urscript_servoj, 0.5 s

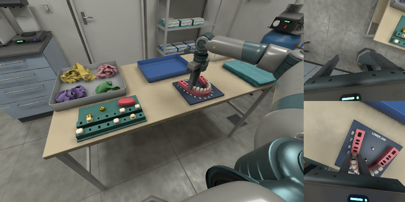R joints 96 73 -95 96 -88 90 12, 552 -540 58, 0 0 -100, 18 -98 0, 27. L joints 116 71 -84 116 113 -114 69, 441 421 264, 0 0 -100, 33 -94 0, 128. Torso joints 625. Base. Head -28 44. Camera 127 -38 514, 64 -33 -69, -46 -89 0
servoj([1.6745, 1.2781, -1.6546, 1.6770, -1.5428, 1.5766, 0.2145]) # right
rq_move(201) # right
servoj([2.0306, 1.2428, -1.4634, 2.0249, 1.9677, -1.9832, 1.2125]) # left
rq_move(0) # left
set_torso([0.625])
set_base([0.000, 0.000, 0.0000])
set_head([-0.4810, 0.7636])

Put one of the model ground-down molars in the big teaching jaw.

servoj([1.7220, 1.2708, -1.6214, 1.6856, -1.5182, 1.6530, 0.1699]) # right
set_base([0.000, 0.000, -0.0002])
set_head([-0.4796, 0.7630])
